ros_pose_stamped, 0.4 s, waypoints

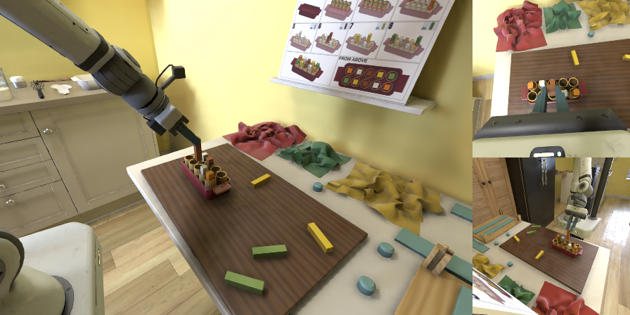R 444 184 159, 62 6 -79, 8 -100 -1, 15. Camera 285 -316 404, 43 75 -51, 87 -50 1
pose: {position: {x: 0.4440, y: 0.1839, z: 0.1594}, orientation: {x: -0.944, y: -0.039, z: -0.327, w: 0.016}}
gripper: {position: 0.0151}

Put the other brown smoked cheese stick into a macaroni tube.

pose: {position: {x: 0.4430, y: 0.1822, z: 0.1434}, orientation: {x: -0.945, y: -0.038, z: -0.325, w: 0.016}}
gripper: {position: 0.0112}
